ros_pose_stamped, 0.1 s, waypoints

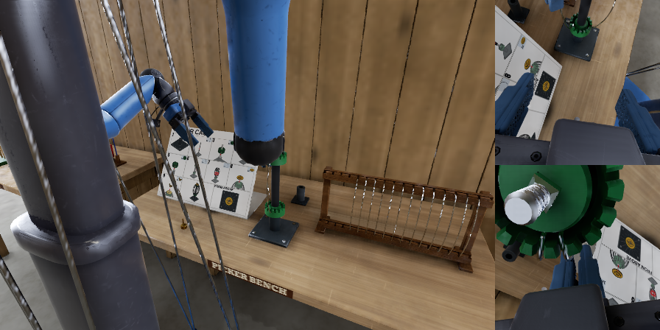R 433 -102 966, 0 0 -100, -67 74 0, 8. L 353 83 1057, 6 -67 -74, -100 -9 0, 94. Base. Camera -331 -381 1309, 84 38 -40, 40 -92 -3
right_pose: {position: {x: 0.4325, y: -0.1016, z: 0.9657}, orientation: {x: 0.358, y: -0.934, z: 0.002, w: 0.000}}
right_gripper: {position: 0.0083}
left_pose: {position: {x: 0.3532, y: 0.0830, z: 1.0567}, orientation: {x: 0.689, y: -0.629, z: 0.265, w: 0.242}}
left_gripper: {position: 0.0940}
base: {forward: 0.0000, left: 0.0000, turn_left: 0.000}

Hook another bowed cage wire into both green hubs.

right_pose: {position: {x: 0.4454, y: -0.0840, z: 0.9729}, orientation: {x: 0.358, y: -0.934, z: 0.000, w: -0.001}}
right_gripper: {position: 0.0092}
left_pose: {position: {x: 0.3538, y: 0.0824, z: 1.0565}, orientation: {x: 0.691, y: -0.628, z: 0.265, w: 0.242}}
base: {forward: 0.0000, left: 0.0003, turn_left: 0.000}
